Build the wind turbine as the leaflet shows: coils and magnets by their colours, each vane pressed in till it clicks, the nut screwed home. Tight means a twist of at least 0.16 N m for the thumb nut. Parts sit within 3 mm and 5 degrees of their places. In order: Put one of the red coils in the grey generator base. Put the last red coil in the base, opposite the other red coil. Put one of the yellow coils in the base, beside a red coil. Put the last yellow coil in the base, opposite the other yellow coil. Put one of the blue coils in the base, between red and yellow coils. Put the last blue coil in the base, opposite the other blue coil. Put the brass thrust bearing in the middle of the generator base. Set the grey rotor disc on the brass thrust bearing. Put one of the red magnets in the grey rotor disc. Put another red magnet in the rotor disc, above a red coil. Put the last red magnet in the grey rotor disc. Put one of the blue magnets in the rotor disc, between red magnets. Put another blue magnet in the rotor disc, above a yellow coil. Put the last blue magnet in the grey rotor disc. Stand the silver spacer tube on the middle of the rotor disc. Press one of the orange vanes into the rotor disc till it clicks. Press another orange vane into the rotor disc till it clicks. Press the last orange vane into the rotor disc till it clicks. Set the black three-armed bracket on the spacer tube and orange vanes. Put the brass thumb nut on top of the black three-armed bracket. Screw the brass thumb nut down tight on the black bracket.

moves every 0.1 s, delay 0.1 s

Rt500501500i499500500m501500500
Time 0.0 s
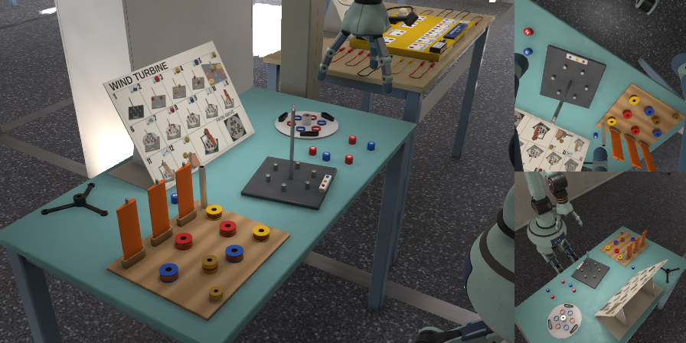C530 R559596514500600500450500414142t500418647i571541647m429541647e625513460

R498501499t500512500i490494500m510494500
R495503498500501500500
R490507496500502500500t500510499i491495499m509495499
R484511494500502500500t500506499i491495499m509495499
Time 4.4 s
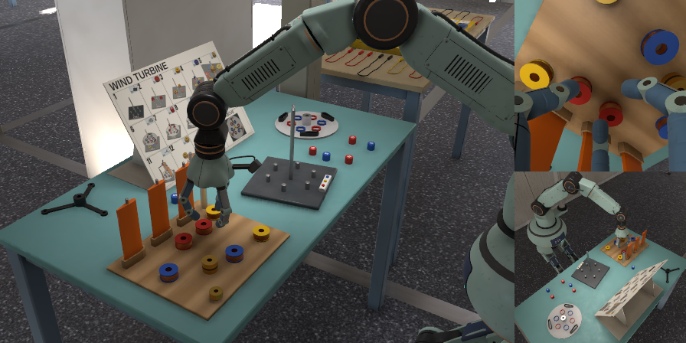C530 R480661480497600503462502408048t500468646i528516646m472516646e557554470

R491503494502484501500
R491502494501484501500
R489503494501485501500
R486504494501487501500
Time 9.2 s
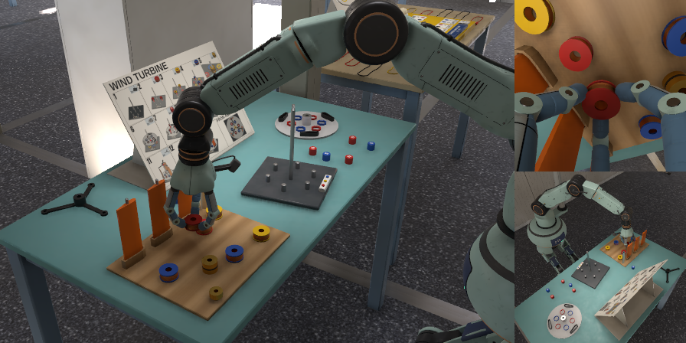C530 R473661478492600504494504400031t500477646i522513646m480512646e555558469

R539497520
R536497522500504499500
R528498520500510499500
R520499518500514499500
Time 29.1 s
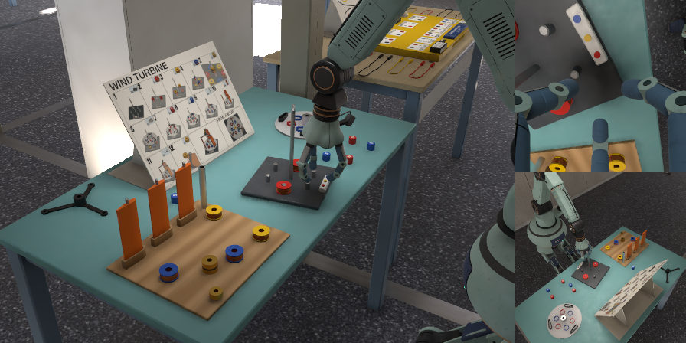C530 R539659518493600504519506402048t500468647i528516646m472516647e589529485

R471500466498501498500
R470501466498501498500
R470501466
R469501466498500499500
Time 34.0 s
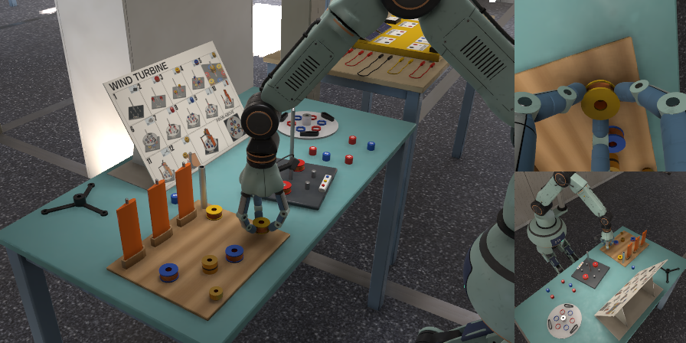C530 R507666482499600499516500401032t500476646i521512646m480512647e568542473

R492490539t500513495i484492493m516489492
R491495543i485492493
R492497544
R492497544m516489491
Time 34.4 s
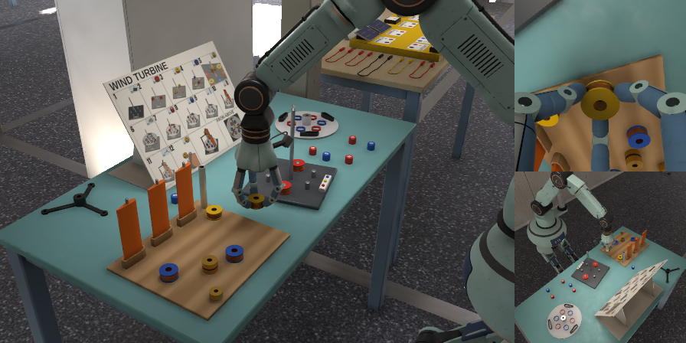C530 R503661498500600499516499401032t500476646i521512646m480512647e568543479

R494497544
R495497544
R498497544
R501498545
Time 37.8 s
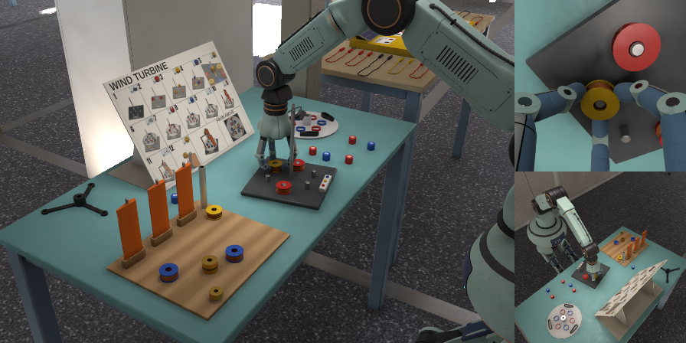C530 R516671552501600500516500401031t500476646i521512646m480511646e571558506

hold
R500501500
hold
hold
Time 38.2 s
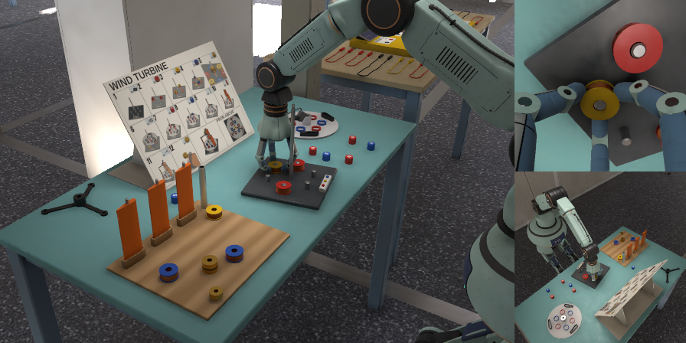C530 R516672552500600500516500401033t500475647i521512646m479512647e570559506

Rt500510496i489494495m512491494
Rt500504499i496498499m504497499
Rt500499500i501500500m499500500
Rt500497500i503501500m497501500
Rt500495500i504502500m496502500
Rt500495500i505503500m494504500
Rt500497500i503502500m496503500
hold
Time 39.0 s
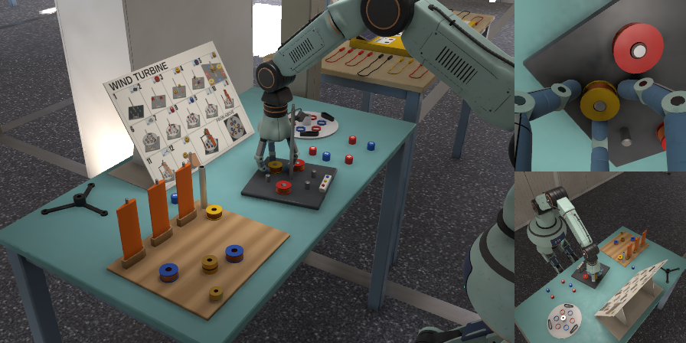C530 R516672552500600500516500401044t500469647i526514646m474514647e570559506

Ri500501500
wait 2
R500496499
R500491499
R500484500
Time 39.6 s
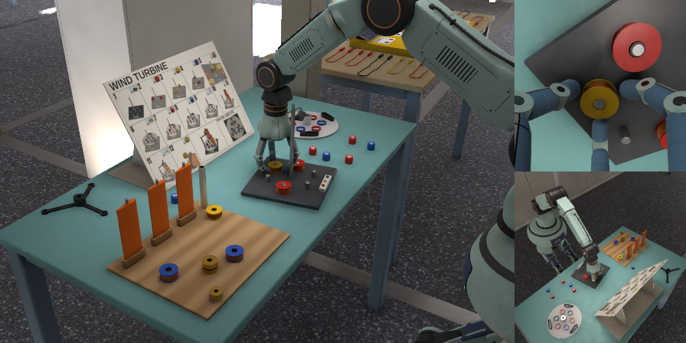C530 R516671551500600500516500401046t500469647i526515646m473515647e570559506

R497477500
R486476499
R476480498
R481489499
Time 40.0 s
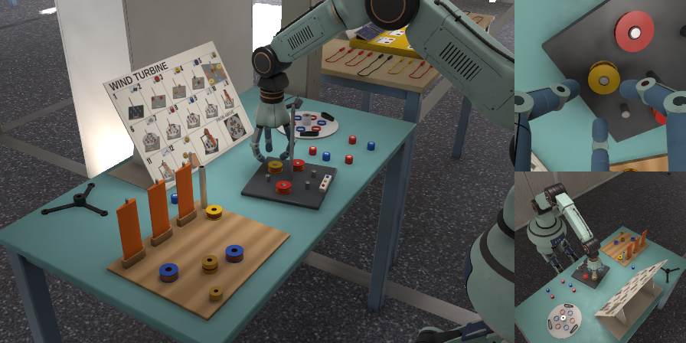C530 R512662551500600500516500401046t500469647i526515646m473515647e571556504

hold
R499499500
hold
R500500500
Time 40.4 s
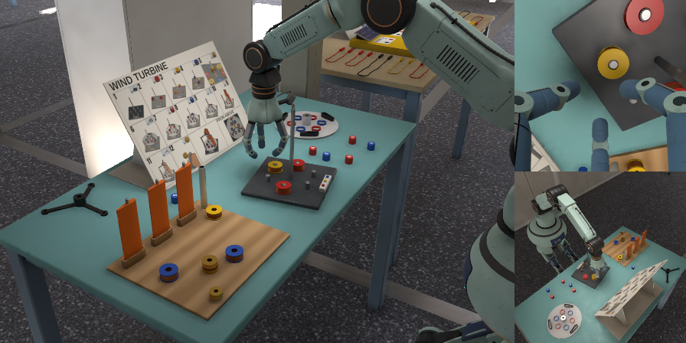C530 R509660551501600500516500401046t500469647i526515646m473515647e570557503

hold
R494500493t500498500i502501500m498501500
R483498478
R479498466501500501500
R481498460501501502500
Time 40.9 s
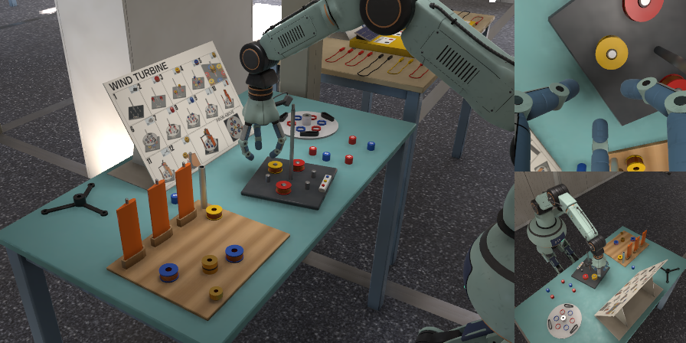C530 R506659547500600500516500401049t500467647i528516646m472516647e568557501

R487498459502503503500
R493499457503504505500
R494500455503505506500
R493501456502505505500
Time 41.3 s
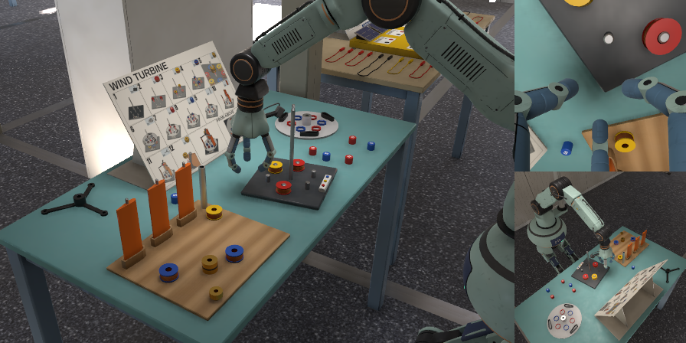C530 R499659528496600503513504401050t500467647i528516646m471516647e568551492

R488501457502504504500
R482501460
R477503463
R474505466
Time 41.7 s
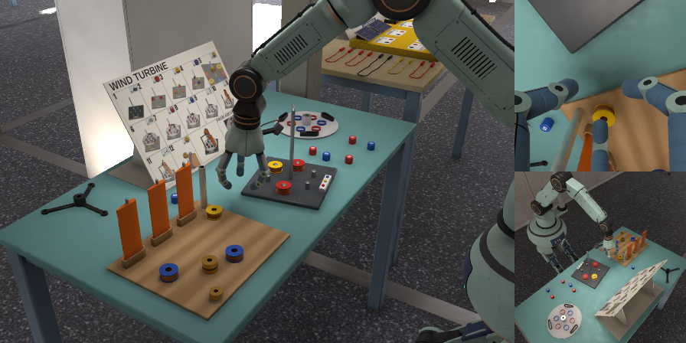C530 R494659510490599507507508401050t500467647i528516646m471516647e567546482

R475508476
R478513491
R483515501
R490511504
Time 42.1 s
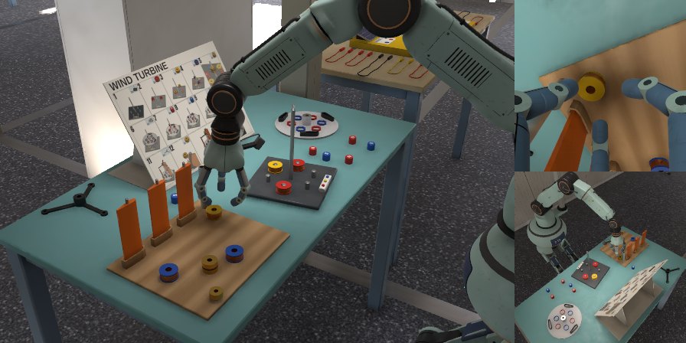C530 R483663500491599507507508401050t500467647i528516646m471516647e560553478

R495505503
hold
hold
R500500500
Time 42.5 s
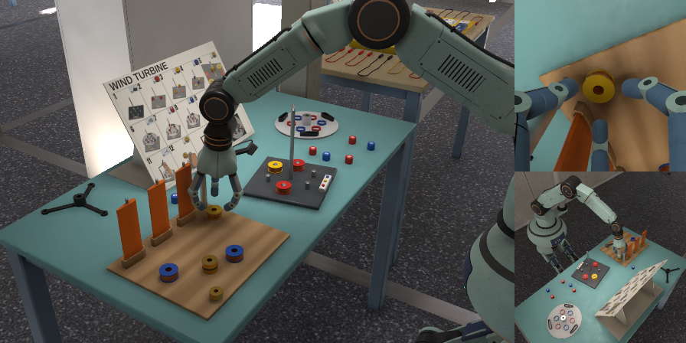C530 R480666501490599507507508401050t500467647i528516646m471516647e558557479

hold
R500502500
R500504500
R500505500
R500505501
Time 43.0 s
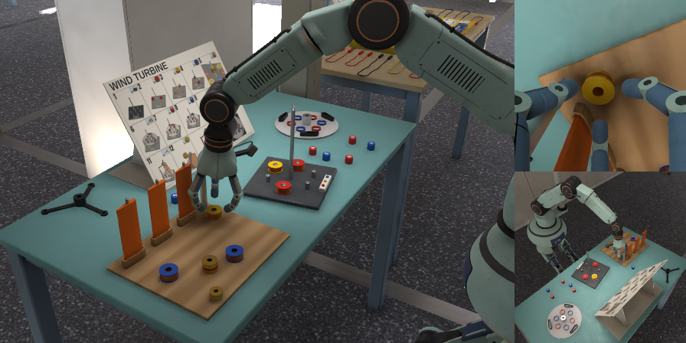C530 R480667501490599507507508401050t500467647i528516646m471516647e558557479

R500506501
R500506500
R500506500
R500506500
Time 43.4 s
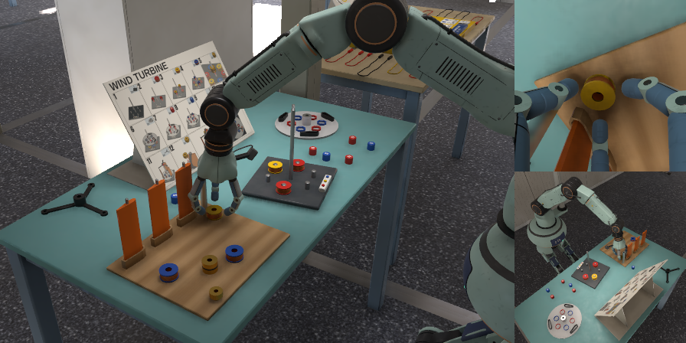C530 R480670501490599507507508401050t500467647i528516646m471516647e557558479

R500505500
R500505500
R500505500
R500504500
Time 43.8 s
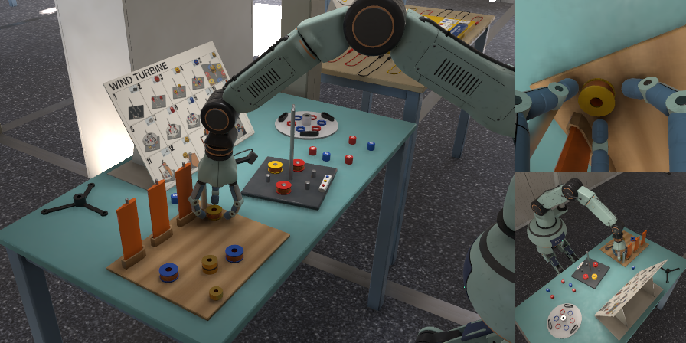C530 R481672501490599507507508401050t500467647i528516646m471516647e556560480

hold
hold
Rt500503500i499499500m503499500
Rt500505500i496498500m505497500
Rt500505500m505497500
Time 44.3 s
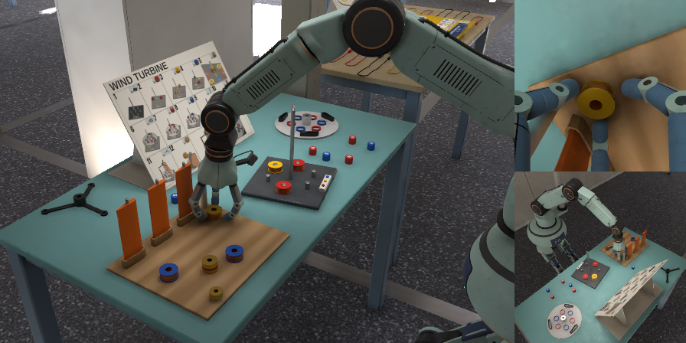C530 R481673501490599507507508401047t500469647i528516646m473516647e556560480

Rt500505500i496498500m505497500
Rt500505500i496498500m505497500
Rt500505500i496498500m505497500
Rt500500499i496498500m501499499
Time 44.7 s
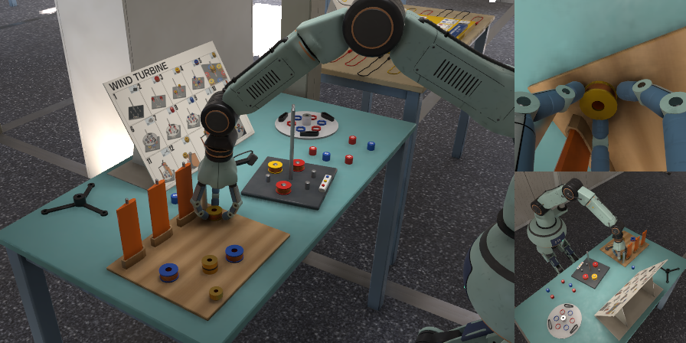C530 R480673501490599507507508401036t500474647i523513646m478513647e556560480

Rt500499499i496498500
Ri496498500
Ri500499500m501499499
Rt500506498i495497497m508495497
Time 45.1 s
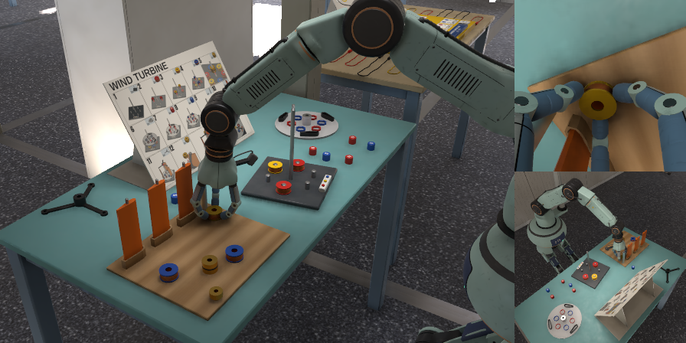C530 R481673501490599507507508401035t500473647i519512647m477513647e556560480

Rt500511496i489493494m514492494
R500497500t500514495i485491492m517490492
R500493500i485492493
R502485500
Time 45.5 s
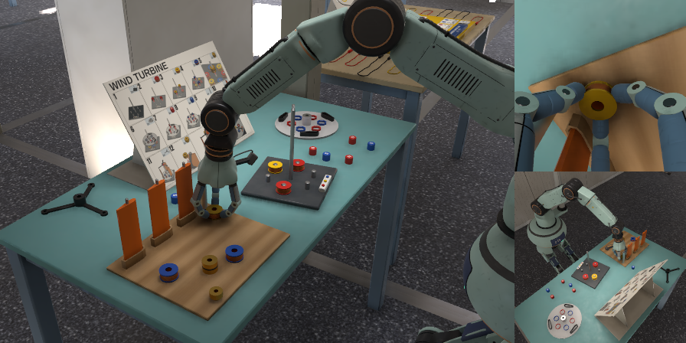C530 R480672501490599507507508401031t500475646i519510646m480512646e556560480

R504477499
R514477501
R528482504
R539488507
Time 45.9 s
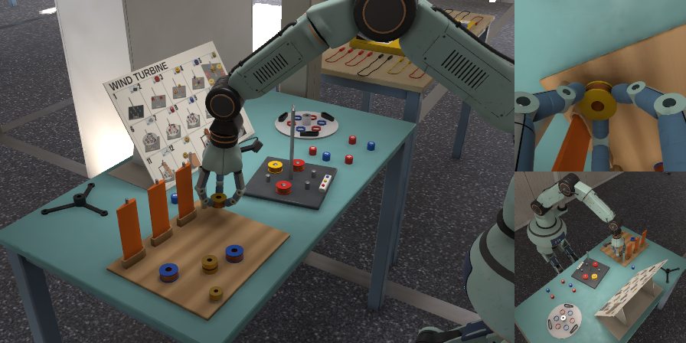C530 R485663501490599507507508401031t500475646i518511646m479512646e560554479

R543493508
R545496510
R545497511
R544498514500498499500
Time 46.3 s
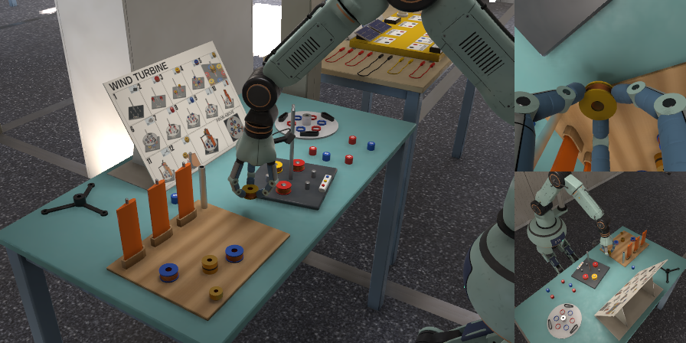C530 R504661505489599507507508401031t500475646i518511646m479513646e571542480

R543499517500496499500
R542500520500495500500
R540500522500494500500
R538501524500493499500
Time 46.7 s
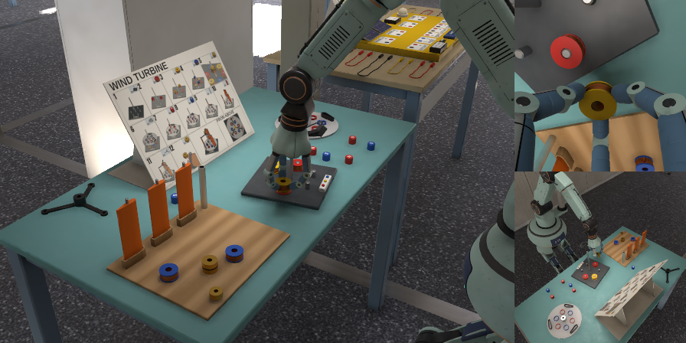C530 R523660513489599506513508401031t500475646i518510646m479513646e581534483

R535501524500492499500
R527505524
R515509523500498500500
R506510518i486493493m515489492
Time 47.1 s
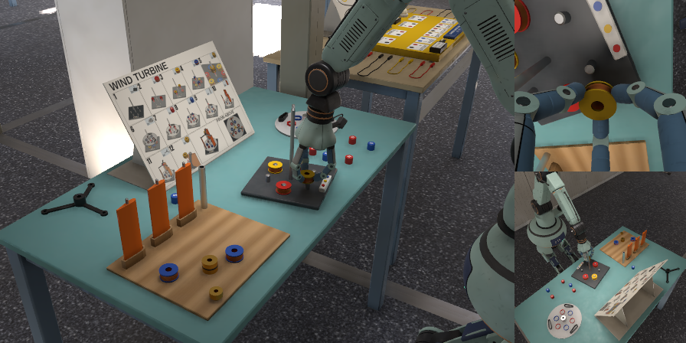C530 R536662524488599505521507403031t500475646i518510646m479513646e587532487

R501508512
R500504506
hold
hold
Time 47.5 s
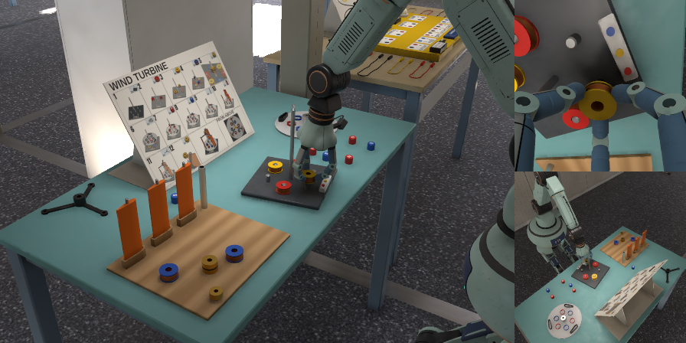C530 R537665528488599505522507403031t500475646i518511645m479512646e586534491

hold
R499500500
R499501501
R500503501
R500504501
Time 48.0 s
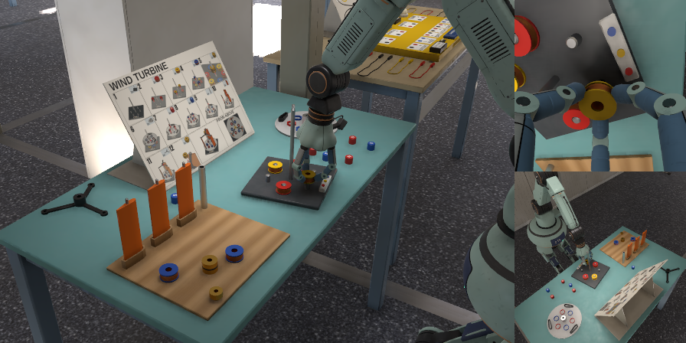C530 R536665528489599505522507403031t500475646i518511645m479512646e585534491

R500505500
R500505500
R500505500
R500505501
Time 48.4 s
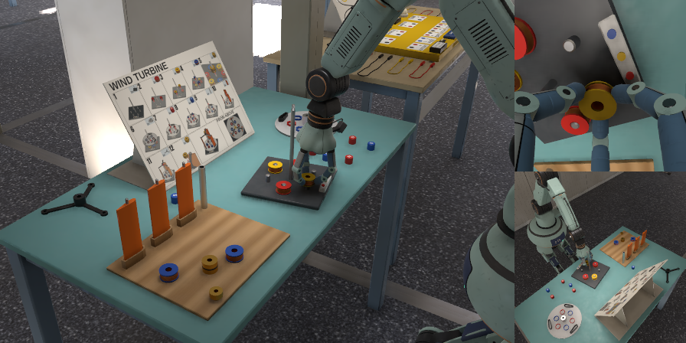C530 R536667528489599505522507403031t500475646i518511645m479512646e584536492

R500504500
R500503500
hold
hold
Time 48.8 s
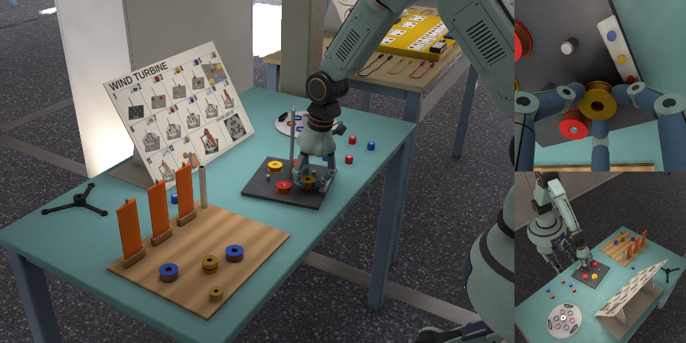C530 R536669529489599505522507403031t500475646i518511645m479512646e583537493

R500499500t500511495i487493494m513489493
Rt500505499i494497498m506495498
R500499500t500499500i501500500m500501500
Rt500498500i502501500m498501500
Rt500496500i504502500m496502500
hold
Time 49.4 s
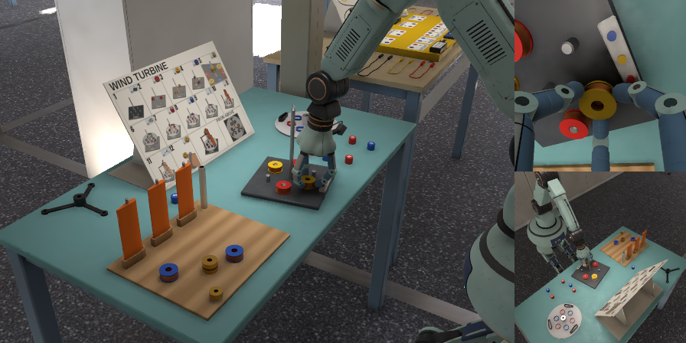C530 R536669529489599505522507403035t500473646i520511646m478514647e583536493

Ri504503500
Ri504502500m498501500
R500499500
R500496500i502501501
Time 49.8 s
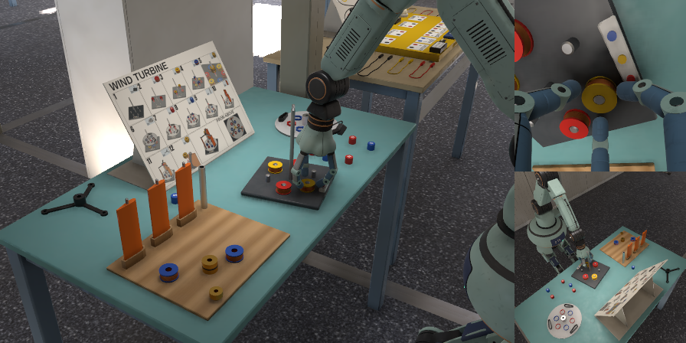C530 R536669529489599505522507403042t500470647i524514646m474515647e584536493

R500491500t500499500i502501501
R499484497
R498480492
R495483478
